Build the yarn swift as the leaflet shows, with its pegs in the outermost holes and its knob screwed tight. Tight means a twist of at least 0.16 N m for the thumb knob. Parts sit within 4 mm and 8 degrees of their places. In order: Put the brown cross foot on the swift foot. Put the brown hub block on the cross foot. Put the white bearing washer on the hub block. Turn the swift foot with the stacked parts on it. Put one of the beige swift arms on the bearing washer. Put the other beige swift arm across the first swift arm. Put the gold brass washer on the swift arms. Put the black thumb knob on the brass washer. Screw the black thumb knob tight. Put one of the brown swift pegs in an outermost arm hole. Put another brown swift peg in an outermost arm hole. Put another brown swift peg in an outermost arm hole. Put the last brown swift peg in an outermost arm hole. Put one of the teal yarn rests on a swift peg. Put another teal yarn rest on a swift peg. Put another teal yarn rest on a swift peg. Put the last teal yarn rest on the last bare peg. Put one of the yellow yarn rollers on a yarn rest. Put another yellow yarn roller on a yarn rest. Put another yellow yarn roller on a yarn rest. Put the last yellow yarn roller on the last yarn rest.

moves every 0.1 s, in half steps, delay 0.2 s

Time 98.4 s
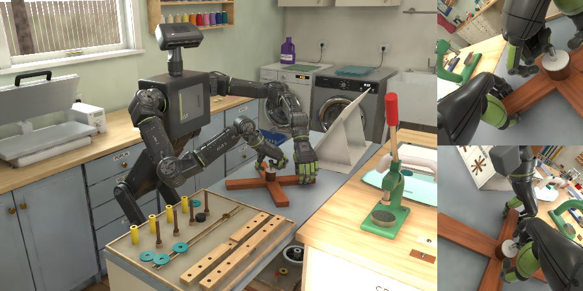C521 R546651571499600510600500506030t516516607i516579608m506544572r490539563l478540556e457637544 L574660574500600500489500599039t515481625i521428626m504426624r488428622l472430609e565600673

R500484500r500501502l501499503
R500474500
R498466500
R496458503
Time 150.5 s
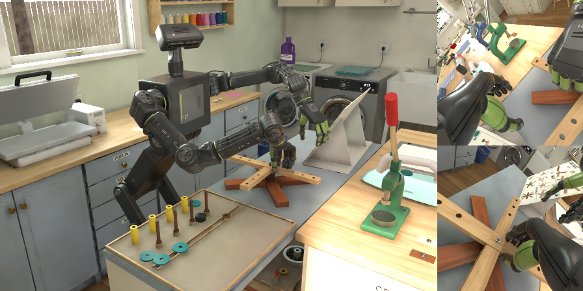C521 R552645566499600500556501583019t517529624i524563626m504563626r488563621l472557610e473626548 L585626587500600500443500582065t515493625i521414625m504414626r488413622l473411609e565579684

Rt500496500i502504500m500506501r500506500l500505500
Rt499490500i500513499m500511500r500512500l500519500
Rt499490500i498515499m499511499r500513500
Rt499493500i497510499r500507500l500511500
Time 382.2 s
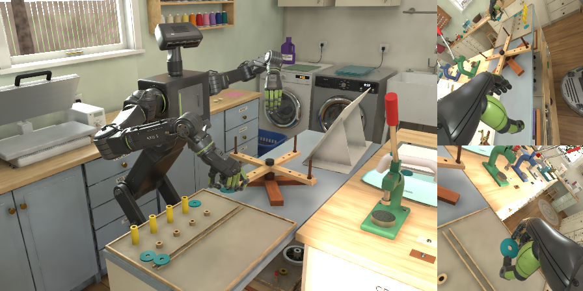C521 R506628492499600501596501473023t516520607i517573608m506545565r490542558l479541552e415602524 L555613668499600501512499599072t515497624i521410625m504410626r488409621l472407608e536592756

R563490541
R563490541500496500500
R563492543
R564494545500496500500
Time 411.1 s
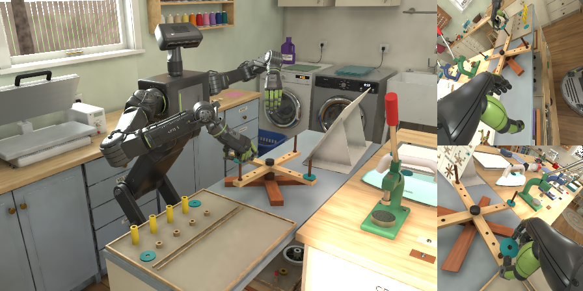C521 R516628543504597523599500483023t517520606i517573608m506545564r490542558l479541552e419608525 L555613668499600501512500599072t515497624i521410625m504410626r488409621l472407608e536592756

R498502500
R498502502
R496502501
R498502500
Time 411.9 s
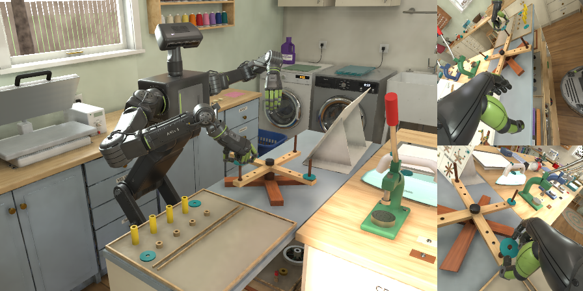C521 R516630542504597523599500483023t517520606i517573608m506545564r490542558l479541552e419609525 L555613668499600501512500599072t515497624i521410625m504410626r488409621l472407608e536592756

R498508500
R498510500
R498510502
R498510502
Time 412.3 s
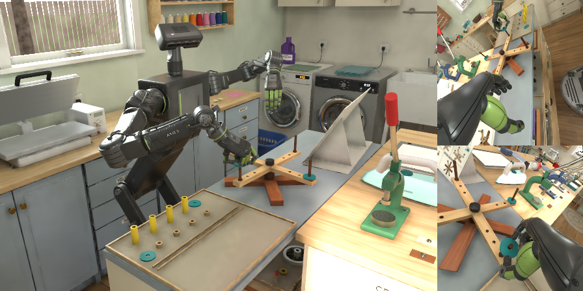C521 R516632542504597523599500483023t517520606i517573608m506545564r490542558l479541552e418609525 L555613668499600501512500599072t515497624i521410625m504410626r488409621l472407608e536592756

R498510500
R498508500
R496508501
R496510501
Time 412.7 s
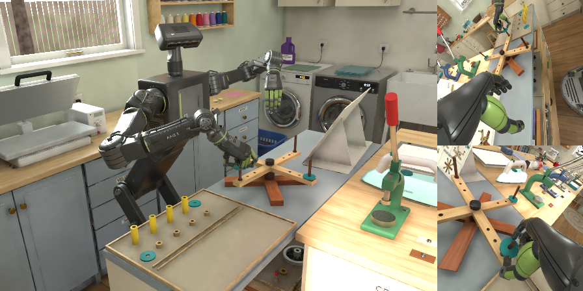C521 R516634542504597524599500483023t517520606i517573608m506545564r490542558l479541552e418610525 L555613668499600501512500599072t515497624i521410625m504410626r488409621l472407608e536592756

R498510500
R498508500
R498508500
R498508500
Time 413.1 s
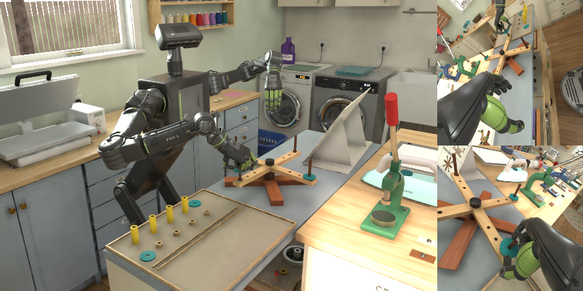C521 R515637542504597523599500483023t517520606i517573608m506545564r490542558l479541552e417611525 L555613668499600501512500599072t515497624i521410625m504410626r488409621l472407608e536592756

R498508500
R498510500
R498510500
R498510500
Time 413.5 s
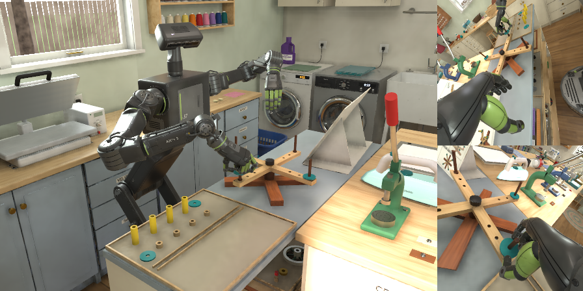C521 R515639542504597523599500483023t517520606i517573608m506545564r490542558l479541552e416611526 L555613668499600501512500599072t515497624i521410625m504410626r488409621l472407608e536592756

R498510500
R500510500
R500506500
R498502500
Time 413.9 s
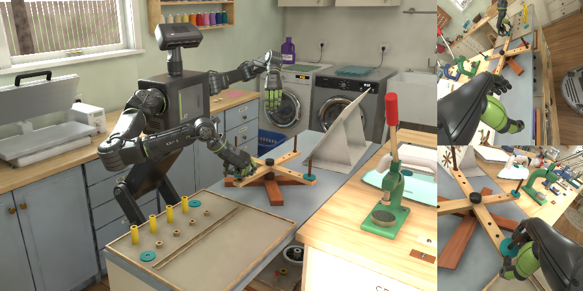C521 R515642542504597523599500483023t517520606i517573608m506545564r490542558l479541552e416612526 L555613668499600501512500599072t515497624i521410625m504410626r488409621l472407608e536592756

hold
hold
hold
Rt500501500i500498499
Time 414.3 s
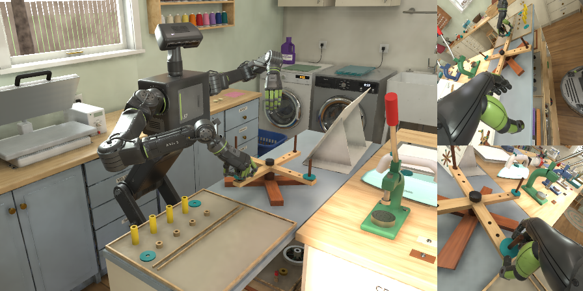C521 R516643542504597523599500483023t517520606i517573608m506545564r490542558l479541552e416613526 L555613668499600501512500599072t515497624i521410625m504410626r488409621l472407608e536592756

Rt501500500i500499500
Rt500498500i500502500
Rt498496500i500505500
Rt498495500i499506500m500500501r500500501l500500501
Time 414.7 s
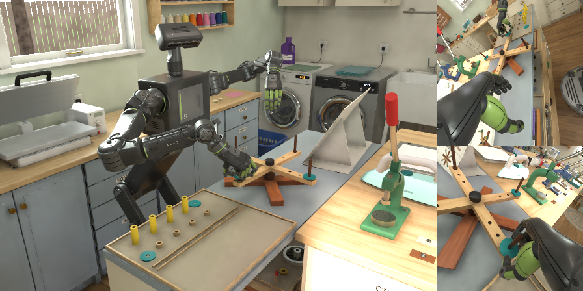C521 R516643542504597523599500483023t517520607i517573608m506545564r490542558l479541552e416613526 L555613668499600501512500599072t515497624i521410625m504410626r488409621l472407608e536592756

Rt499497500m500499505r500500502l500500503
Rm500499507l500499503
Rm500499507r500497504
Rm500500505r500497504l500498503
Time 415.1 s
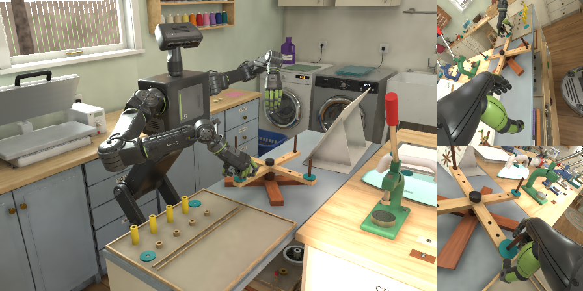C521 R516643542504597523599500483030t515516607i516578608m506544567r490542559l479541554e416613526 L555613668499600501512500599072t515497624i521410625m504410626r488409621l472407608e536592756

Rl501498503
Rr500500502
Rl500500502
Rr500501501
Rr500501501
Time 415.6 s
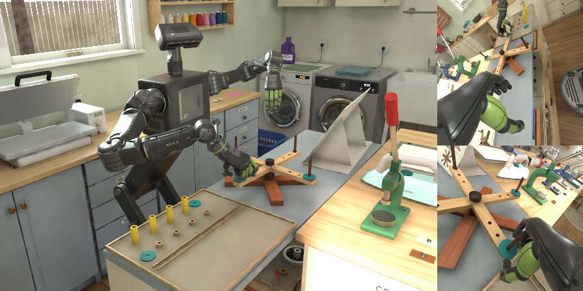C521 R516643542504597523599500483030t515516607i516579608m506543574r490539564l479538558e416613526 L555613668499600501512500599072t515497624i521410625m504410626r488409621l472407608e536592756

Rl500501501
R498494502r500501501
R498484502
R498472500
R498460500
R498446500
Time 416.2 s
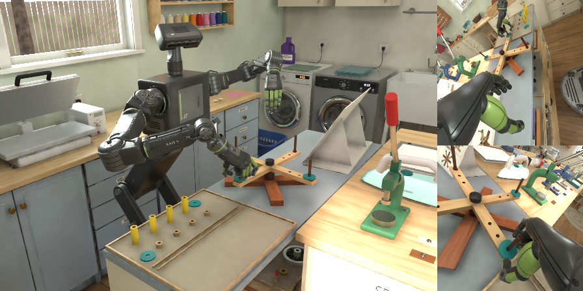C521 R516642542504597523599500483030t515516607i516579608m506543574r490540566l479539560e416612526 L555613668499600501512500599072t515497624i521410625m504410626r488409621l472407608e536592756

R500432502
R493432493498498500500
R476446475498496500500
R461470455496494501500
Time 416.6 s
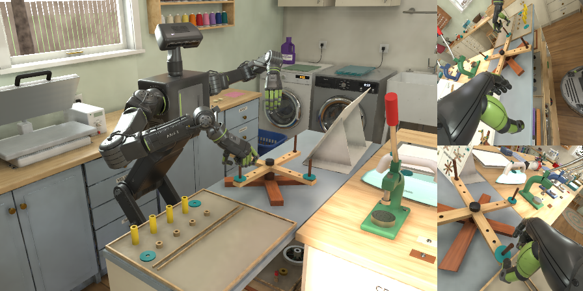C521 R516630542504597523599500483030t515516607i516579608m506543574r490540566l479539560e419609525 L555613668499600501512500599072t515497624i521410625m504410626r488409621l472407608e536592756

R451494443496492501500
R446510437496492501500
R446514437494492501500
R448512437494492499500
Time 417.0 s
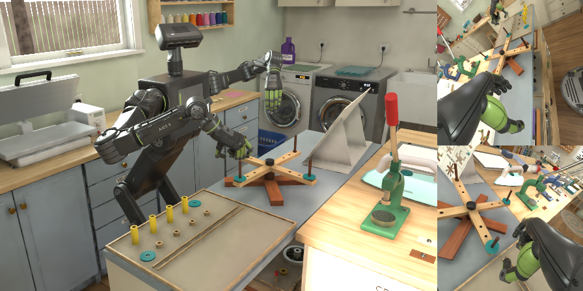C521 R508623534503598521599500487030t515516607i516579608m506543574r490540566l479539560e413606525 L555613668499600500512500599072t515497624i521410625m504410626r488409621l472407608e536592756

R448512437494492499500
R446510437494492501500
R446508437494492501500
R444510438494492501500
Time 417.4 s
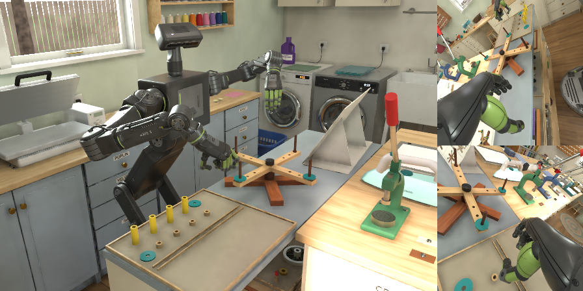C521 R497627519502599517600499494030t515516607i516579608m506543574r490540566l479539560e403604527 L555613668499600501512500599072t515497624i521410625m504410626r488409621l472407608e536592756

R444514438494492501500
R446514439494492501500
R446512439494492501500
R446512439494492499500
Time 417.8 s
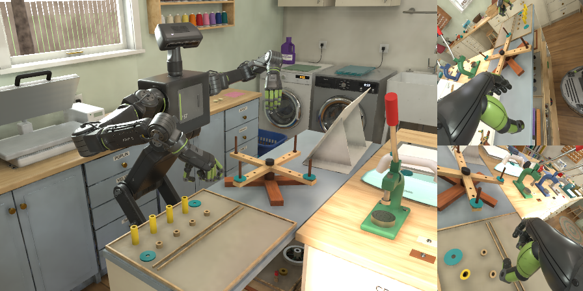C521 R485630505501599513600499500030t515516607i516579608m506543574r490540566l479539560e396601529 L554613668499600501512500599072t515497624i521410625m504410626r488409621l472407608e536592756

R446514437494492501500e494492501
R446514435494492501500
R446512437494492501500
R448514439494492501500
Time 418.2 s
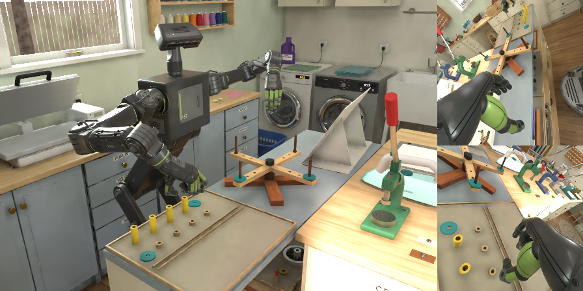C521 R473633491500600509600499506030t515516607i516579608m506543574r490540566l479539560e394600530 L554613668500600501512500599072t515497624i521410625m504410626r488409621l472407608e536592756

R450512439494492501500
R450512439494492501500
R450514439494492501500
R454526448494494501500
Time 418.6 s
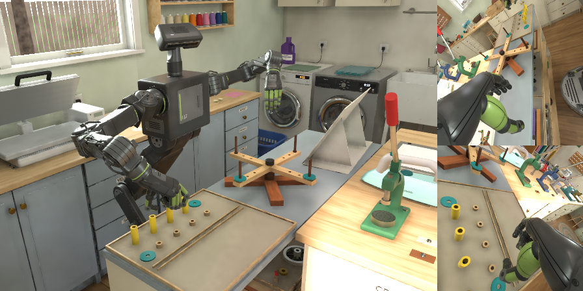C521 R461636476500600505599500512030t515516607i516579608m506543574r490540566l479539560e397601528 L554613668500600501512500599072t515497624i521410625m504410626r488409621l472407608e536592756

R461546459494494501500
R474560474
R488566490
R496562499
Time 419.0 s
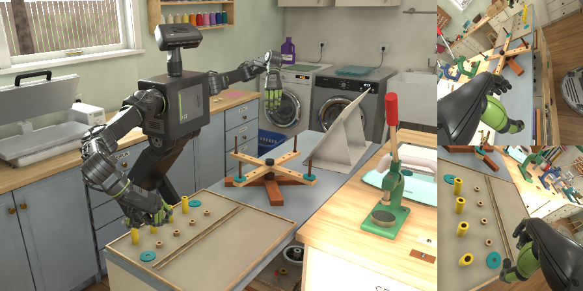C521 R451643464500600501598500518030t515516607i516579608m506543574r490540566l479539560e406603526 L554613667500600501512499599072t515497624i521410625m504410626r488409621l472407608e536592756

R498550500
R500536502
R500522502
R500510502
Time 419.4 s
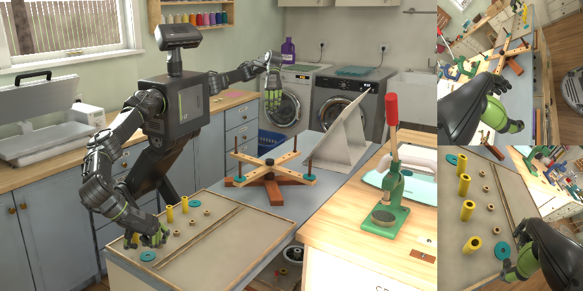C521 R449657462500600500598500518030t515516607i516579608m506543574r490540566l479539560e409608526 L554613667500600501512499599072t515497624i521410625m504410626r488409621l472407608e536592756

hold
hold
hold
hold
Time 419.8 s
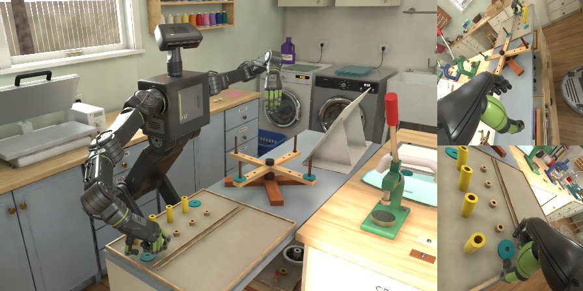C521 R449661462500600500598500518030t515516607i516579608m506543574r490540566l479539560e410609526 L554613668500600501512499599072t515497624i521410625m504410626r488409621l472407608e536592756

hold
R500496502
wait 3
R498500502
R498504502
R498508500
R498508502
R500506502
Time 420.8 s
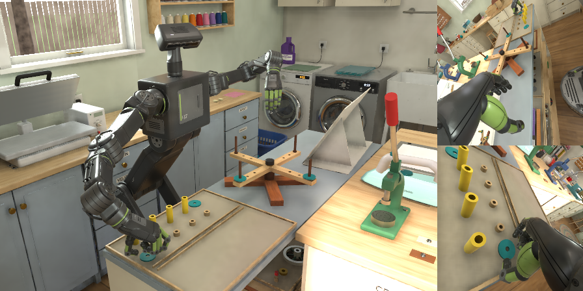C521 R449661462499600500598500518030t515516607i516579608m506543574r490540566l479539560e410609526 L554613668500600501512499599072t515497624i521410625m504410626r488409621l472407608e536592756

R500504500
R500502502
R500500502
R498500502
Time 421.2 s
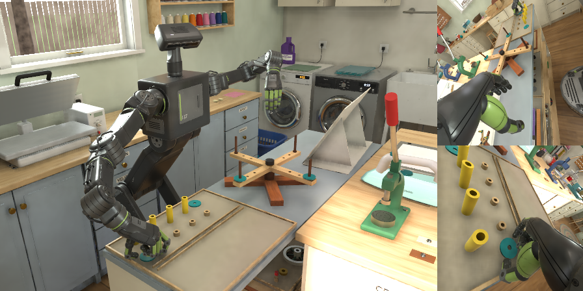C521 R449663462500600500598500518030t515516607i516579608m506543574r490540566l479539560e411610526 L554613667500600501512499599072t515497624i521410625m504410626r488409621l472407608e536592756

hold
R498500502t501500500
hold
R500498502i500499500
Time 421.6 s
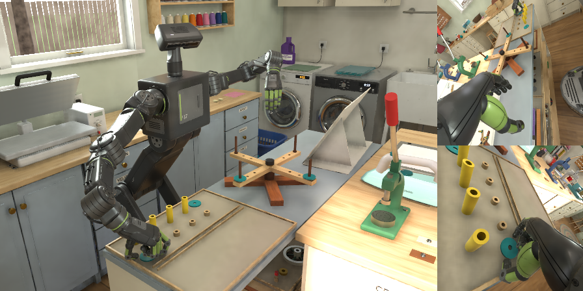C521 R449664462500600500598500518030t516516607i516579607m506543574r490540566l479539560e411610526 L554613668500600501512499599072t515497624i521410625m504410626r488409621l472407608e536592756

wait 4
Rt500499500
Rt500501500i500497500
Rt501505499i501495500
hold
Rt501505500i501495500
R500500500i500495500
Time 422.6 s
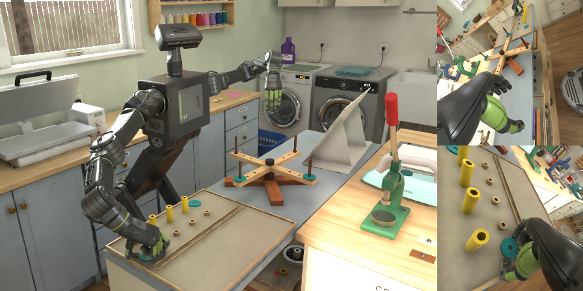C521 R449664462499600500598500518025t516518606i516574608m506543574r490540566l479539560e411610526 L554613668500600501512499599072t515497624i521410625m504410626r488409621l472407608e536592756

Rt500499500i500499500
Rt499502499i500498499m500500499r500500499l500500498
R498500502t499503499i500497499m500500497r500500497
Rt499504499l501500497
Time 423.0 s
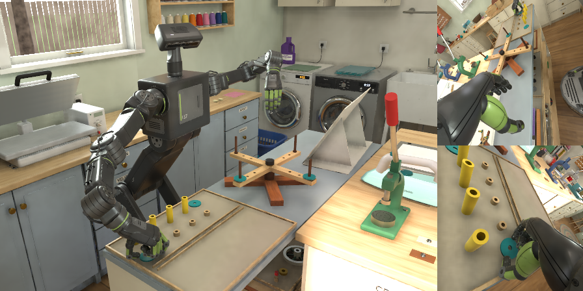C521 R449664462499600500598500518024t517519607i517572608m506543574r490540566l479539560e411610526 L554613668500600501512500599072t515497624i521410625m504410626r488409621l472407608e536592756

Ri501496499m500500497r500500497
Rt500503499m500500497r500500497l501501498
Rm500500497l500500498
Rm500500497r500500497l500500498
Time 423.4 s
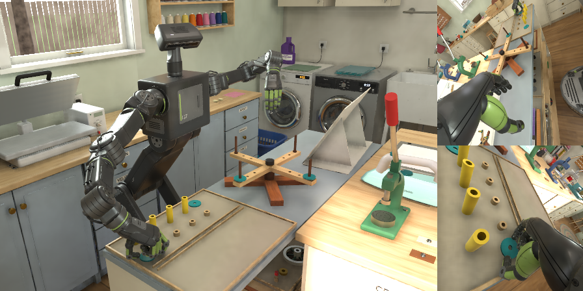C521 R449664462499600500598501518023t517520606i517573608m506544570r491540562l479539557e411610526 L554613668500600501512499599072t515497624i521410625m504410626r488409621l472407608e536592756

hold
Rm500500497r499501498l500501498
hold
hold
R500496502m500501499r500501499l500501499
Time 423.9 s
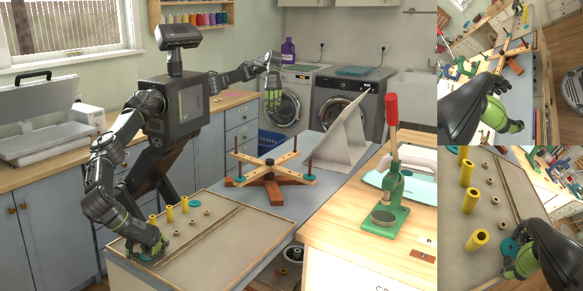C521 R449664462499600500598501518023t517520607i517573608m506544566r490540559l479540554e411610526 L554613668500600501512499599072t515497624i521410625m504410626r488409621l472407608e536592756

R500492502
R500486500
R500482500
R500478502
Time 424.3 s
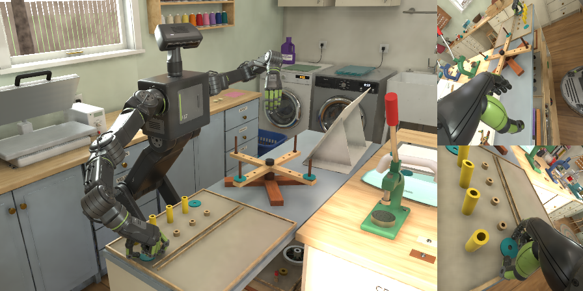C521 R449663462499600500598501518023t517520607i517573608m506544564r490542558l478541553e410610526 L554613668500600501512499599072t515497624i521410625m504410626r488409621l472407608e536592756

R501472504
R498466502
R498460502
R500452502
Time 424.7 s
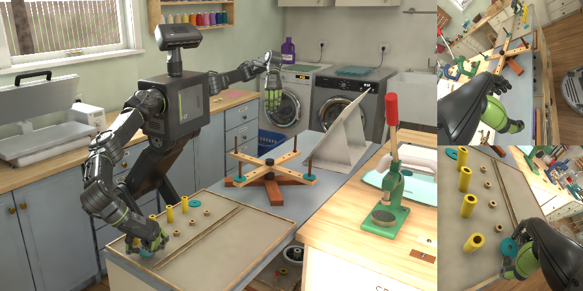C521 R449659462499600500598500518023t517520607i517573608m506545564r490542558l478541552e409608526 L554613667500600501512499599072t515497624i521410625m504410626r488409621l472407608e536592756

R500442502
R502430502
R503420504
R508416511
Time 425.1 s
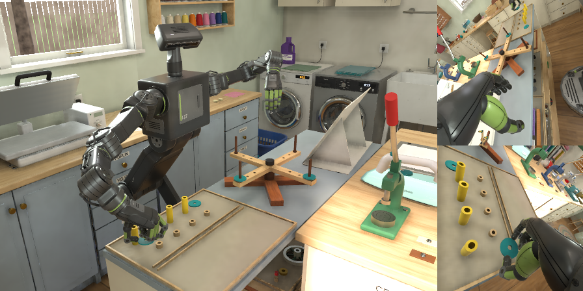C521 R449649462500600500598500518023t517520607i517573608m506545564r490542558l478541552e409605526 L554613667500600501512499599072t515497624i521410625m504410626r488409621l472407608e536592756

R517420520500502500500
R532438536500506500500
R544458552500508500500
R550476559500506500500e453498513
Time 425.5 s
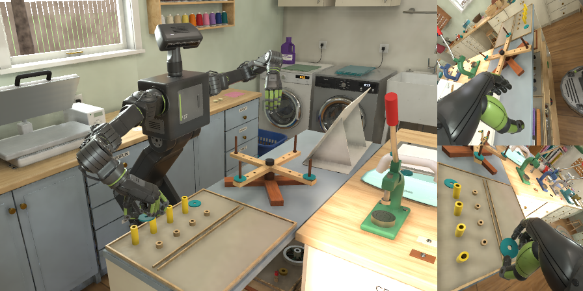C521 R451631464500600500598500517023t517520607i517573608m506545564r490542558l478541552e408600525 L554613667500600501512499599072t515497624i521410625m504410626r488409621l472407608e536592756

R552488563500508500500
R552492565502508498500
R554494565502508498500
R554494563500508498500
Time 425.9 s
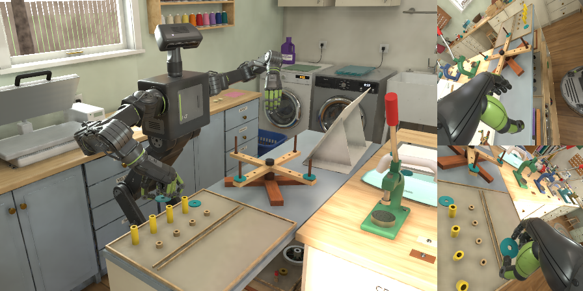C521 R462625476499600499599501511023t517520607i517573608m506545564r490542558l478541552e399599528 L554613668499600501512499599072t515497624i521410625m504410626r488409621l472407608e536592756

R556494560500508500500
R554492561502508500500
R552492563502508498500
R552492563500508498500
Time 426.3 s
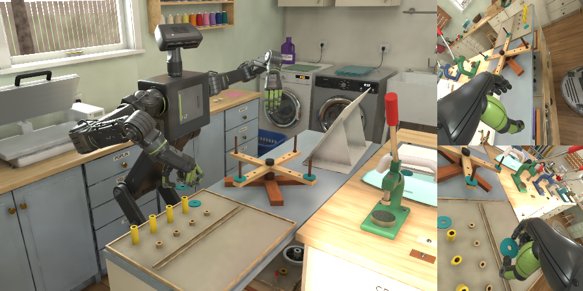C521 R474624490499600499600501505023t517520607i517573608m506545564r490542558l478541552e395599529 L554613668500600501512499599072t515497624i521410625m504410626r488409621l472407608e536592756

R554490565500508500500
R554488565500508500500
R552490561500508498500
R554490561500508498500
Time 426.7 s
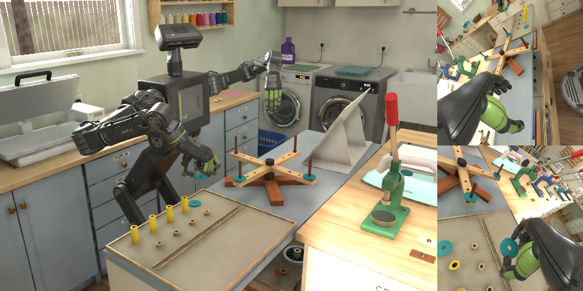C521 R486623504499600500600501499023t517520607i517573608m506545564r490542558l478541552e398600528 L554613668500600501512499599072t515497624i521410625m504410626r488409621l472407608e536592756

R556490562500508500500
R556492560500508500500e553506488
R556494560500508500500
R554492561502508500500
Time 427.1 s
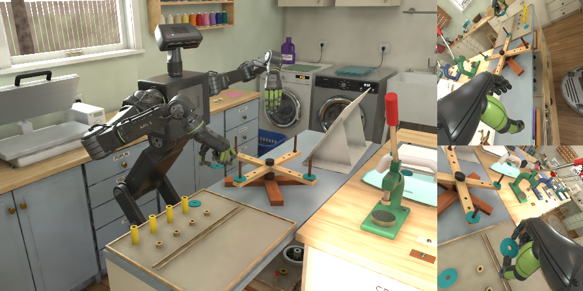C521 R498621517500600500600500493023t517520607i517573608m506545564r490542558l478541552e407603526 L554613668500600501512499599072t515497624i521410625m504410626r488409621l472407608e536592756

R552492563500508498500
R552494561500506498500
R554496561500504500500
R554496563500504500500
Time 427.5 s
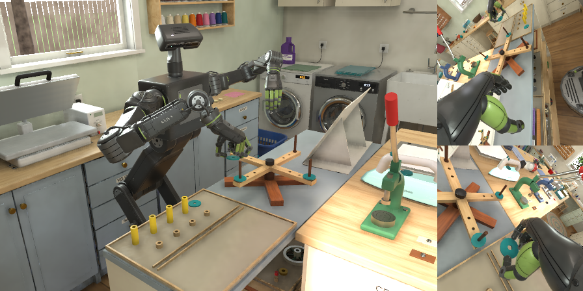C521 R511620531500600500599500486023t517520607i517573608m506545564r490542558l478541552e420605524 L555613668499600501512499599072t515497624i521410625m504410626r488409621l472407608e536593756

R554498563
R554502563
R554504563
R554504563
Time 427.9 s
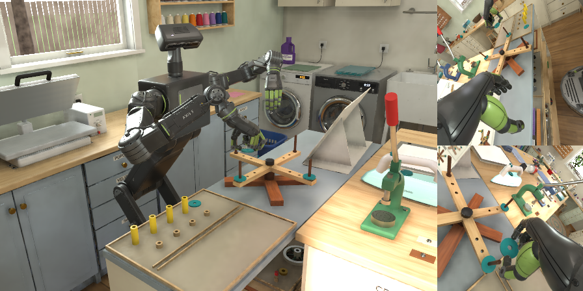C521 R523620544500600500599500484023t517520607i517573608m506545564r490542558l478541552e436606524 L555613668499600501512499599072t515497624i521410625m504410626r488409621l472407608e536593756

R554504563
R554502561e571492526
R554502561
R554502561
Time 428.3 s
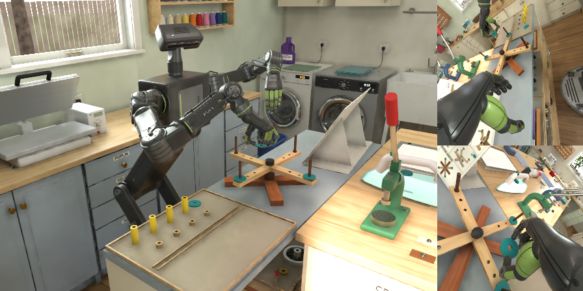C521 R536621558499600500599500484023t517520607i517573608m506545564r490542558l478541552e452606529 L555613668499600501512500599072t515497624i521410625m504410626r488409621l472407608e536593756

R554504561
R553504559
R553502559
R551502559
